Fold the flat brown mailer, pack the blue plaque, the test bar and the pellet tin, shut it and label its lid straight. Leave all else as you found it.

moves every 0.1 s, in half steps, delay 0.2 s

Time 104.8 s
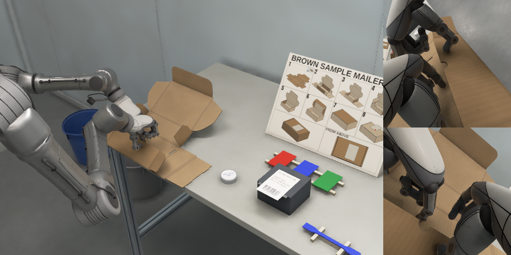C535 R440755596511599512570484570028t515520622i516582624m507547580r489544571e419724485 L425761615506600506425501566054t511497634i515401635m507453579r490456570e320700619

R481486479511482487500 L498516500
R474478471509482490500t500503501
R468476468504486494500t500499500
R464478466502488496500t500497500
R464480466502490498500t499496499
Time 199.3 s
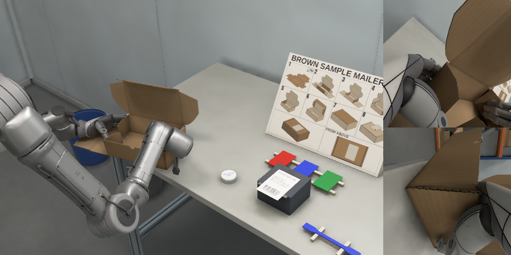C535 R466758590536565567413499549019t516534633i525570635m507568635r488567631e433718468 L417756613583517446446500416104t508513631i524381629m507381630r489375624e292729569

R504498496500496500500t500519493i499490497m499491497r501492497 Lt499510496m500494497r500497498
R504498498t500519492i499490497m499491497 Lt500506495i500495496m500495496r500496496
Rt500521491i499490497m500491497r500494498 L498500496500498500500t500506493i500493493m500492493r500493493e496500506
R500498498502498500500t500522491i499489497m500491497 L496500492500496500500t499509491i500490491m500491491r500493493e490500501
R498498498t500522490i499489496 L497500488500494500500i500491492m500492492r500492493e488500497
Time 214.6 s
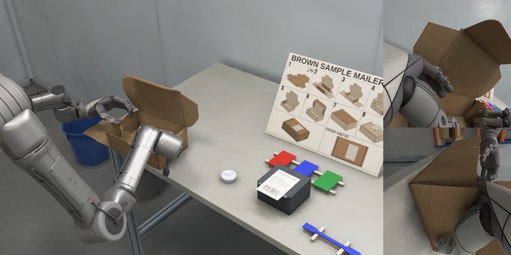C535 R465757588545565562420499560022t515532635i525572636m506569635r488565631e425722466 L418741617576526441435525428043t514479634i525420635m507419635r488420631e284717598

R500500498 L500508498
L500508498r500500501
L500510498
L500510498
L500508498498500500500
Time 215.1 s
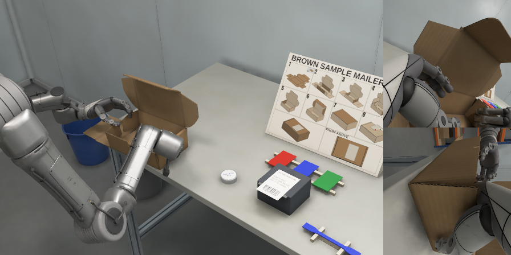C535 R465757588544565562420499560023t515531635i525572636m506569635r488565631e425722466 L418742617577526441436526428043t514479634i525420635m507419635r490418632e284717597

Lr498502499
Lt500502500
Lr497502500
Lr497502500
Ri500499500 Lt499503500
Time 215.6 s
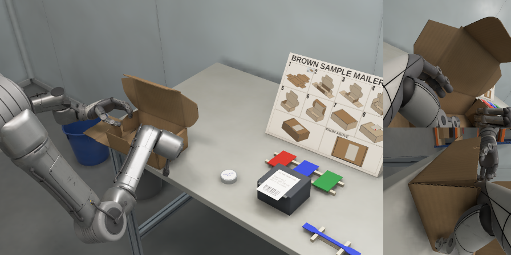C535 R465757588545565562420499560023t515531635i525572636m506569635r488565631e425722466 L418742616577526441436527428042t514477634i525420635m507419635r490419631e285718596

R502494500504500506500t500501500 Lr496502500
R504486504507500514500t500499500i500500499
R506478506509502521500i500501500m500501500r500501500
R506474508509502523500t500499500 Lt500502501
R504482506507500516500t500499500i500501500m500502500r500502500
R502490504t500499500i500502500m500502500r500503500
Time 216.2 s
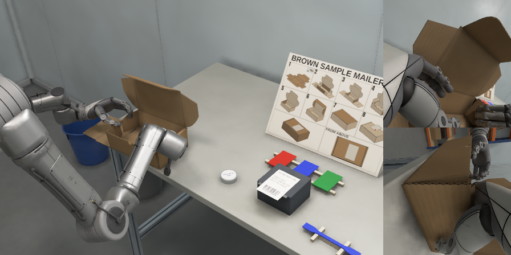C535 R465755589539566564421489560025t515530635i525573635m506569636r488565631e427722466 L418742616577526441436527428043t514479634i525420635m507419635r489419631e285718596

Rt499495500i500504500m500505500r500506500 Lt500502500r496502501
Rt499496499r500508500
Rt500498499i499502499
Rt500501499 Lt500501500r497502500
hold
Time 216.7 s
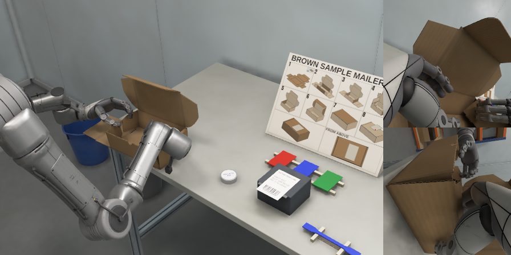C535 R465753590534567566422482560036t514525635i525579636m506575636r488574631e428721467 L418742616577526441436527428044t514480634i525420635m507419635r488420632e285718596

Ri500499500
Rt500499500i501500500m500501500r500502500 Lr497500500
R500496500502500504500
R500494500504500508500t500497500i500502500m500503500r500503500 Lt500500499
R498494500505500510500
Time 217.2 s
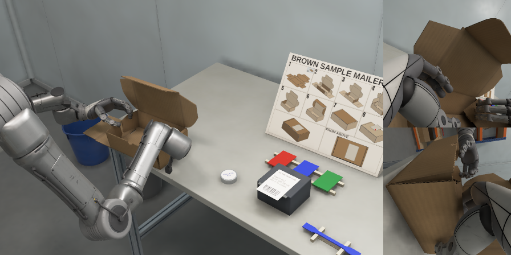C535 R465753590534567566422482560036t514526634i525580635m506576636r488576631e428721467 L418742616577526441436527428044t514479634i525420635m507419635r488420632e284718596

R498494500506500508500
Lt500501500r498500500
Ri500501500
Rt500505499i500498500m500498499r500497500 L498508500
Rt501509499i500496500m500497499r500496500 Lt500502501r498500500
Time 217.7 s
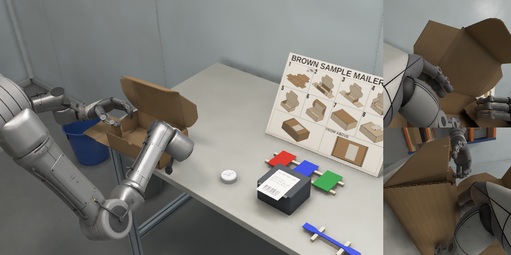C535 R465752590530567568423475559041t514523634i525582635m506578636r488579631e429721467 L418742616577526441436527428042t514478633i525420635m507419635r488420631e284718596

Rt501509499i500495500
Rt500507499 Lr498499500
Rt500504499m500498500r500498500
Rt500503500i500499500m500499500
R498496500502500504500t500501500r501500500
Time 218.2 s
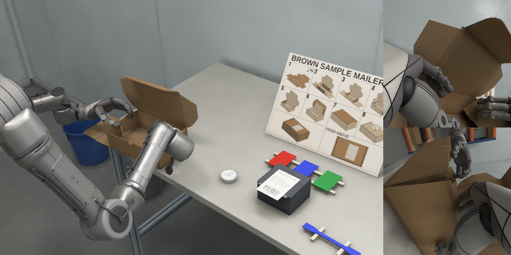C535 R465752590530567568423475559034t515527634i525579635m506576635r488575631e429721467 L418742616577526441436527428043t514479634i525420635m507419635r489419631e284718596

R498494500506500508500t500501500i500501500m500501500r500501500 Lr497501500
R498492500505500510500t500501500m500502500r500502500
R498492502505500510500t500500499i500501500m500502500r499502500
Ri500501500m500502500r500502500
R500498500502498502500t500499500i500503500m500503500r500503500
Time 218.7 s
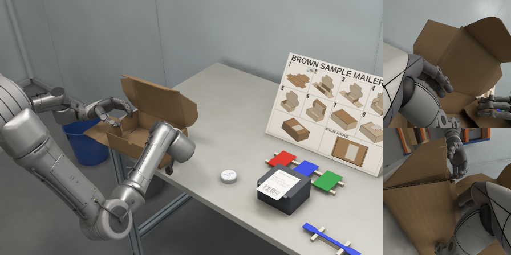C535 R465751590527566570425469558037t514524634i525580635m506576635r488575631e429720467 L418742616577526441436527428043t514479634i525420635m507419635r489419631e284718596

Lr498501500
Lr498502500
hold
Rt500502499
Rt501503499i500499500 Lt500499500i500501500m500501500
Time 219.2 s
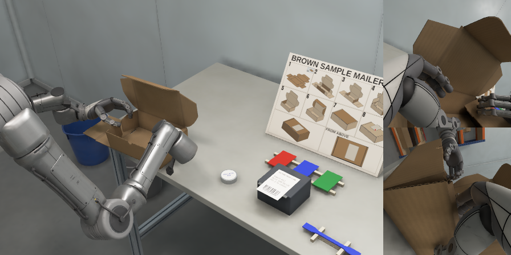C535 R465750590525566571425467557044t514521634i525583635m507579635r488578631e429720467 L418742616577526441436527428043t514479634i525420635m507419635r489419631e284718596

L498512500492498502500t500497500r500503500
L496516500488498501500t501490498i500505499m500502499r500505500
Rt501503500 L496518500484498501500t502481496i499510498m500505499
L498518502484498501500t502474492i499515497m500508498r498505500
Rt501504500 L500520502482496501500t502476492i499514497m500509498
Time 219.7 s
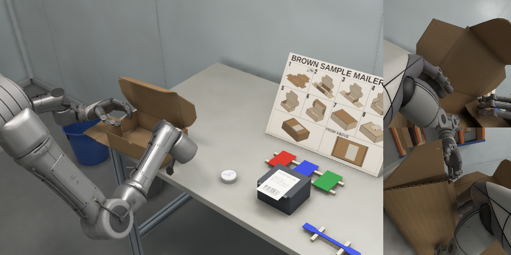C535 R465750590525566571425467557043t514522633i525583636m507579635r488578631e429720467 L418743616577524441437524426033t515472633i525423635m507421635r491422631e284719595

L500522500482496501500t500486495m500508499
L498522500t496521507i501491503m500499502r497501501
Lr496501501
L498522502r495502501
Lr494504500
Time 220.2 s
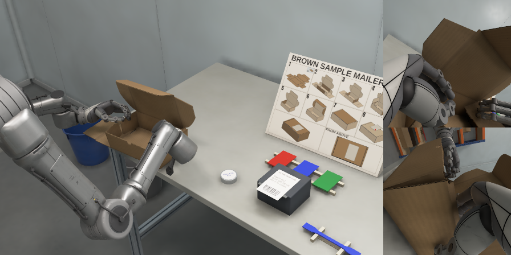C535 R465750590525566571425467557042t514523634i525583636m507579635r488578631e430720467 L418743616579518442439520423014t517460632i524432634m507428635r494424631e285720592

Rt501504499
Ri500498499 Lt499504500r493504500
L498520500m499500500r493504500
L498512498496502500500t499505500r492504500
L498502498500504496500t499506501i500499500m499499500r492503500
Ri500499500 L496502498496502498500t499508500i500497500m500497500r493500500
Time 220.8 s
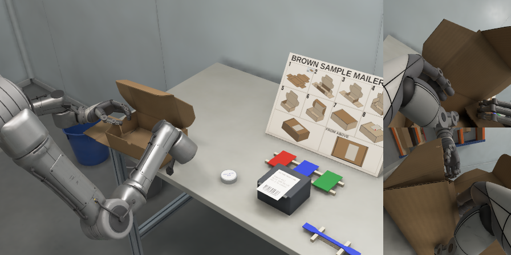C535 R465750590525566571425467557042t514523633i525583635m507579635r488578631e430720467 L418743617579518442439520423027t515470634i525427635m507427635r493425631e285720592

L494506498490500501500t499505500i500498500m500498500r494500500
Rt501504500 L492508496488500505500i500496500m500496500r494496500
Ri500499501 L494510496488500505500t500499500r495497500
L494510496488498507500t500502500i500495500m500495500r495494500e487486523
L494512496r495495500e489488523
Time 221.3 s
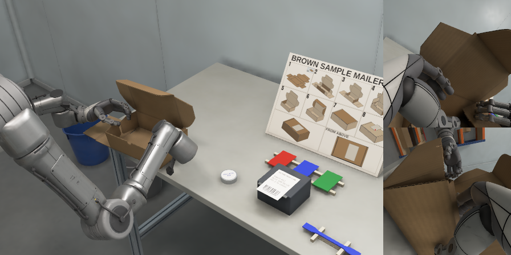C535 R465750590525566571425467557042t514523633i525583635m507579635r488578631e429720467 L417741616579518442439521424038t514478634i525424635m506424635r487424631e285720592

Ri500498500 L494514496498502502500r495496500e502504496
L496518498504504494500t500498500i500501500m500502500r499500500e518522463
L498516500506504492500t500497500m500501500r501504500e526524455
Rt501505499 L500514502506502492500t501491499i500504500m500502500r501507500e528520463
L500512502506504492500t501483496i499510498m500505499e528514471
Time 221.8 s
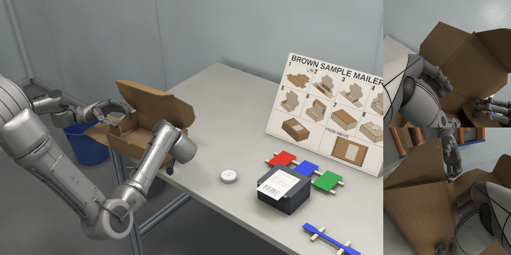C535 R465750590525566571425467557042t514523634i525583636m507579635r488578631e430720467 L416742615579518442439522424043t514479634i525419635m506420635r487417631e284720591

L500510500509504490500t502474492i499516496m500509497r500506500e527514475
Ri499499499 L498510502511504491500t502476491i499515496m500509497
L498508502513504489500t500484494i499510497m500508498r499506500
Ri500500499 L500506502515504489500t499494499i499505499m500505500
Rt501503500 L500506502513504489500t498498501i500504500m500503501
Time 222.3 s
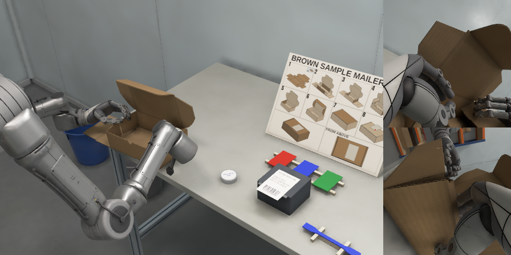C535 R465750590525566571425467557041t514524633i525582636m507579635r488578631e429720467 L417744616579518441439535429002t519451627i524436632m506429633r490424631e290725584

L500504500508502492500t496521508i501493504m500496503
Lt496521507r499503500
Ri500500501 Lt496521506
L496506498t497517503r499503500
Rt500502500 Lt497517503r498503500
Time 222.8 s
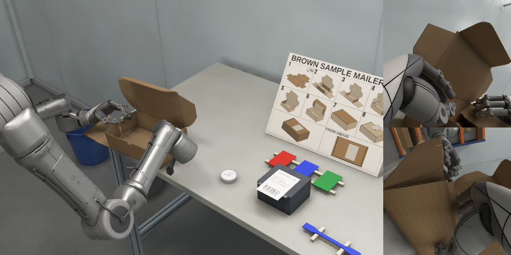C535 R465750590525566571425467557040t514524634i525583635m507579635r488578631e429720467 L417744617579517441441547434011t517458632i524432635m506430635r490427631e295726581

Lt497516502r498504499
L496510496498500500500t497516502
Rt500501499 L496510494
Lt497516501
hold
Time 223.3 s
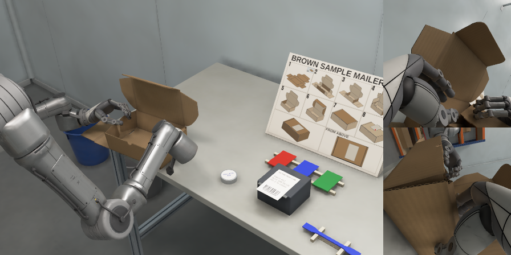C535 R465750590525566571425467557041t514524634i525583636m507579635r488578631e429720467 L417743617579518441441547434020t516466634i524430636m506429635r489429631e295726582

Lr499502500
hold
hold
Rt500501500i500499499 L497512490506500492500t500500501i500503499m500503500r500503500
L497514488517502487500t500495499m500501500r500505500
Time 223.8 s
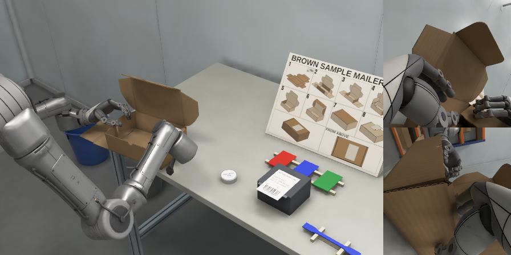C535 R465750590525566571425467557041t514524633i525583636m507579635r488578631e429720467 L417743617579518441441547434024t515470634i524430636m506429635r489430631e295726582

L499512488521502483500t502482495i499509497m500504498r500505500
L501510488521502483500t503474490i499515495m500507497r500506500
L501510490519502483500t502475489i498515495m500508497r500506498
Rt500502500 L498508492519502485500t501484492r500506498
L498504494513502491500t500487494i498511496m500504500r500505498
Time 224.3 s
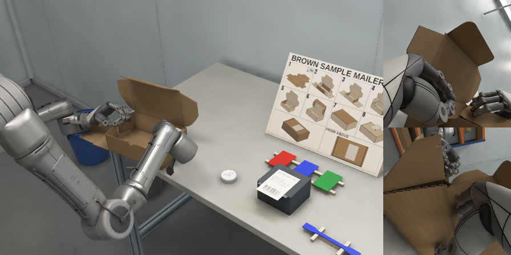C535 R465750590525566571425467557041t514523633i525583635m507579635r488578631e429720467 L417746615580518443447565445000t519449629i524440633m506437632r489433632e302727578

Ri500500501 Lt500487494i499513495m500503500
L498500498500500498500t500486494i499514495m500503500
Lt501485493i498515495m500503499
Lt500486493
Lt500487494i498514495
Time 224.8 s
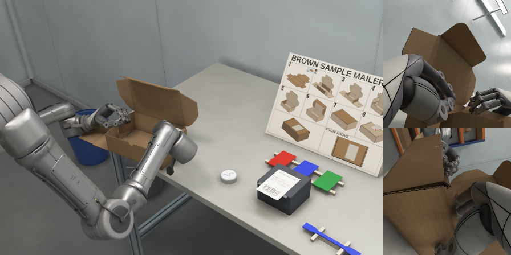C535 R465750590525566571425467557042t514523634i525583636m507579635r488578631e429720467 L417746614581517444450570450000t519448629i524439634m506442632r489436630e304727578

L496496498498500500500t500491497i499512496m500501501r500501500
Ri501499500 L490480499494500502500t499496499i500508497m500499501r499500500e475498509
L486462499490498505500t499497499i499507498m500499501e455498510
L486464499483496509500t499501501i500503499m500497501r500498501
L490474497477494511500t498507502i500500499m500497501r500500501
L494486496473492511500t497514503i500494501m500493502r500497501
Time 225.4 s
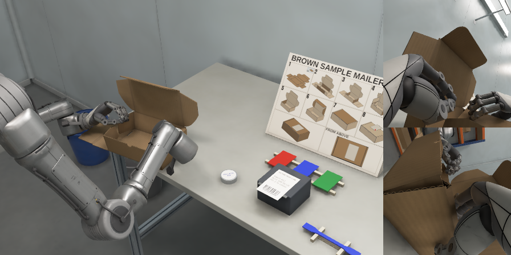C535 R465750590525566571425467557041t514524634i525583636m507579635r488578631e429720467 L416743614581517443448567447000t519450631i525440635m506441633r488437630e299727579

Rt500501500i499499499 L496488496471492510500t498510502i500497501m500497501r500501500
L496492496471494512500t498509501i500494501m500496501r500497500
L496492496473494513500t499503500i500498500m500499500r500499500
L496494496473494513500t499505500i500495500m500496500r500495500
Ri500499500 L496496496473494513500t500502500i500499500m500498500r500499500
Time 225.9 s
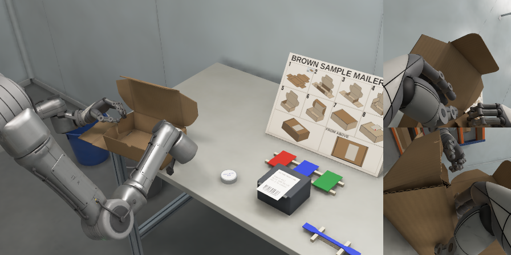C535 R465750590525566571425467557041t514524634i525583635m507579635r488578631e429720467 L415738614582512444446547431011t516463634i525436636m506435635r489435631e290726578

L496502496475494511500t499504500i500496500m500495500r500496500e470484532
L498508496479494511500t499506500i500494500m500493500r500494500
L498510498486496507500t498509500i500490500m500491500r500490500
Rt500500501 L500512498t498510500i500489500m500490500r500489500
L500512498t498511500i500489500m500490500r500489500
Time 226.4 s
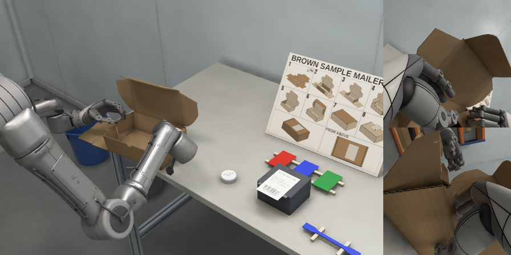C535 R465750590525566571425467557041t514524634i525583635m507579635r488578631e429720467 L414739613584509446446524420024t515469634i525429635m506429635r488429631e281723584

Ri500499501 L500512500t498511500i500490500m500489500r500488500
L498512500t499509500i500492500m500492500r499490500
Rt500500499 L500514500m500495500r499491500
Lr498494500
hold
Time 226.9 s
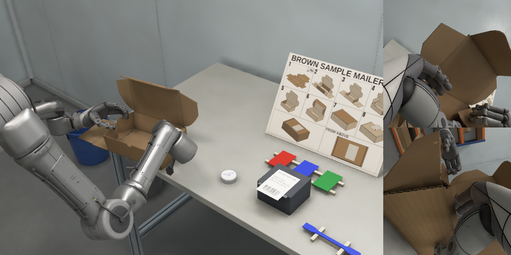C535 R465750590525566571425467557042t514523635i525583636m507579635r488578631e429720467 L414741613584509446446522419057t513486634i525413636m507412635r490411631e282724583

Lr497499500
Ri500499499 Lt499504500
Lr496501500
Lt499505500r496502500
hold
L500512500t499505500r495502501
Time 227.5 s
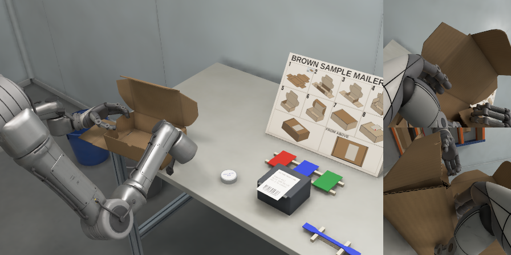C535 R465750590525566571425467557042t514523634i525583635m507579635r488578631e429720467 L415742613584509447446522419059t513486634i525411636m507410635r491407631e283724583

L500514500t499505500r495502501
Lt499506500r495502501
Lr494503500
hold
Ri501500500 Lt499507499
Lr494502501
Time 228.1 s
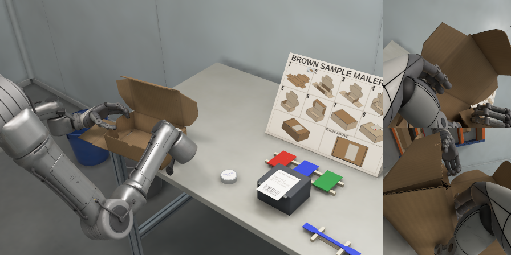C535 R465750590525566571425467557042t514523634i525583635m507579635r488578631e429720467 L415742614584509447446523419059t513486634i525411636m507410635r490409631e283724583

Lr493502501
Lt499507500
Ri499500501 L498516496t500501500i500502500m500502500r496503500
L498518496496502500500t500499500i500501500m500501500r499504500
L498518496498502498500t501489500i500506500m500503500r499507500
Rt500501500i500499500 L498518496500500498500t501479497i499513499m500507499
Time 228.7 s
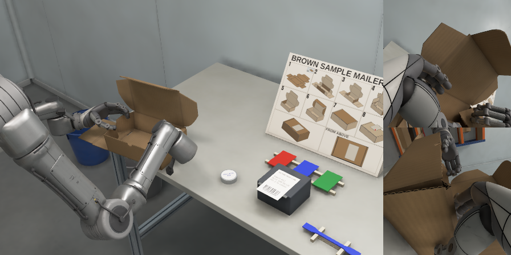C535 R465750590525566571425467557042t514523634i525583636m507579635r488578631e429720467 L415742613584509447446524419057t513485634i525412636m507411635r490410631e283724583

L498516496500500498500t502470493i499519497m500511498
Ri500499499 Lt501478494i499515497m500511498
Lt499497499i500504499m500505499
Rt500502500 L500510500t496522506i501491503m500499502r497506500
Lt495526506i501486503m500494502r496503500
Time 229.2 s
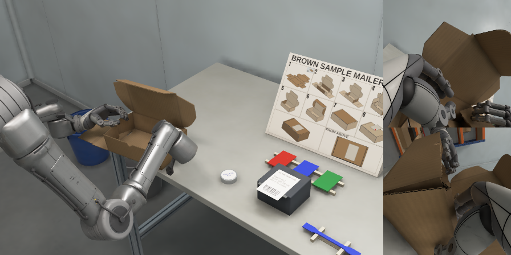C535 R465750590525566571425467557042t514522634i524583635m507579635r488578631e430720467 L415743613584509447447528420011t518454628i523431633m507423633r492415631e285726579

Lt496522503
Ri501500500 Lt496521502r496501500
Rt500502499 Lt496522501r495501500
Lt496523501
Rt500502499i500499500 Lt496524500
